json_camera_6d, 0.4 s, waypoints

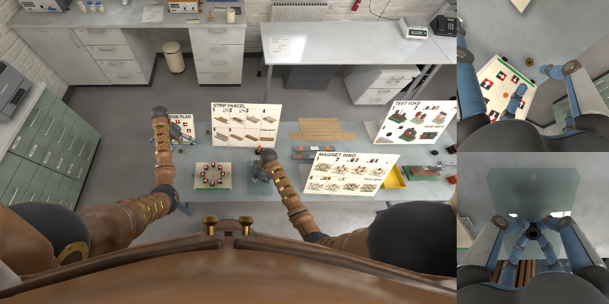R 190 151 1122, 0 44 90, 68 65 -32, 27, tips 0 -23 178, 24 0 178, 0 24 178, -23 0 177. L -323 -50 1113, 0 45 89, 0 89 -45, 45, tips 0 32 178, 146 0 158, 0 -32 179, -146 0 157. Base. Head 0 63. Camera 1105, 0 -45 -89
{"right": {"position": [0.190, 0.151, 1.122], "rotation": [0.730, -0.611, 0.306, 0.684, 0.655, -0.323], "gripper": 0.027, "thumb": [0.000, -0.023, 0.178], "index": [0.024, 0.000, 0.178], "middle": [0.000, 0.024, 0.178], "ring": [-0.023, 0.000, 0.177]}, "left": {"position": [-0.323, -0.050, 1.113], "rotation": [1.000, -0.002, 0.002, 0.003, 0.892, -0.452], "gripper": 0.045, "thumb": [0.000, 0.032, 0.178], "index": [0.146, 0.000, 0.158], "middle": [0.000, -0.032, 0.179], "ring": [-0.146, 0.000, 0.157]}, "base": [0.000, 0.000, 0.000], "head": [-0.001, 1.100]}

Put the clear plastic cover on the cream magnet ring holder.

{"right": {"position": [0.189, 0.138, 1.096], "rotation": [0.717, -0.623, 0.312, 0.697, 0.638, -0.329], "gripper": 0.012, "thumb": [0.000, 0.003, 0.160], "index": [-0.016, 0.000, 0.149], "middle": [0.001, -0.015, 0.150], "ring": [0.014, 0.001, 0.150]}, "left": {"position": [-0.323, -0.050, 1.113], "rotation": [1.000, -0.002, 0.003, 0.003, 0.892, -0.452], "gripper": 0.045, "thumb": [0.000, 0.032, 0.178], "index": [0.145, 0.000, 0.158], "middle": [0.000, -0.032, 0.179], "ring": [-0.146, 0.000, 0.158]}, "base": [0.000, 0.000, -0.001], "head": [-0.002, 1.100]}
